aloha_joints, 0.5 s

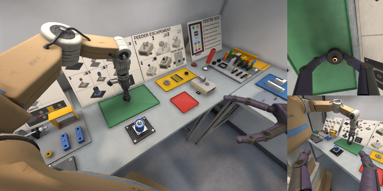R joints 59 50 -45 98 -64 43 141, 368 -128 261, -16 95 -26, 99 15 -5, 126, tips 0 -74 146, 0 74 147. L joints 95 25 -121 62 -65 17 -6, 485 324 23, 0 0 -100, 71 71 0, 43, tips 0 30 147, 0 -30 147. Torso joints 529. Base. Camera 92 32 548, 62 28 -74, 41 -91 0
[1.662, 0.443, -2.116, 1.085, -1.137, 0.290, -0.098, 0.34, 0.000, 0.030, 0.147, 0.000, -0.030, 0.147, 1.036, 0.869, -0.781, 1.717, -1.113, 0.759, 2.463, 1.00, 0.000, -0.074, 0.146, 0.000, 0.074, 0.147, 0.529, 0.000, 0.000, 0.000]

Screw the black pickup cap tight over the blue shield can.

[1.680, 0.452, -2.109, 1.107, -1.152, 0.289, -0.092, 0.20, 0.000, 0.002, 0.136, 0.000, 0.009, 0.130, 1.036, 0.869, -0.781, 1.717, -1.113, 0.759, 2.463, 1.00, 0.000, -0.074, 0.146, 0.000, 0.074, 0.147, 0.529, 0.000, 0.000, 0.000]
